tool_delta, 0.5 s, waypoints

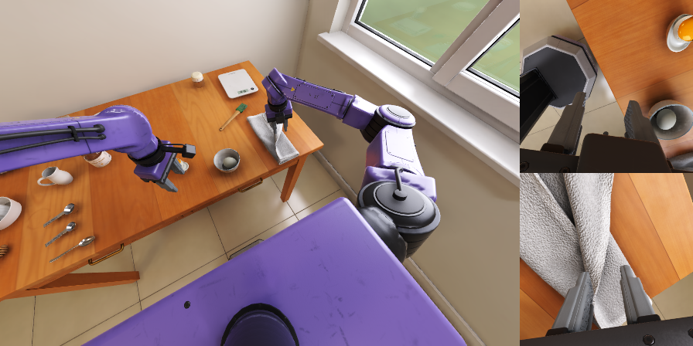R 85 553 515, 16 99 4, 98 -17 10, 33. L -244 447 222, 0 100 0, 13 0 99, 47. Camera 1389, 0 88 48, 100 0 0

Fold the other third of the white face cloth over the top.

R626544518519494537497 L500500500500500500500
